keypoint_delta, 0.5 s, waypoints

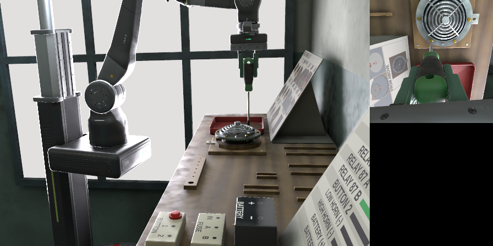R 193 154 1288, 0 100 0, -100 0 9, 31. Base. Camera 378, -1 23 97, 100 4 0

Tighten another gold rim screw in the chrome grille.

R496500498471499540528499461 B500500500
